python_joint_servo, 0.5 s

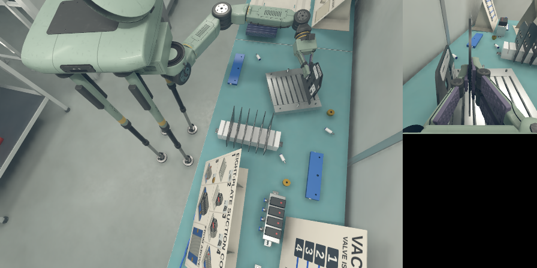R joints -62 94 92 76 14 69 83, 816 13 134, 13 -95 -29, -99 -14 1, 2. Torso joints 615. Base. Camera 501 -627 947, -15 37 -91, 99 8 -13
arm.servo_j([-1.079, 1.638, 1.598, 1.328, 0.241, 1.202, 1.455])
arm.gripper.move(0.002)
torso.move(0.615)
base.move(0.000, 0.000, 0.000)

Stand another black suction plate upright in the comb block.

arm.servo_j([-1.079, 1.582, 1.597, 1.225, 0.253, 1.271, 1.500])
arm.gripper.move(0.000)
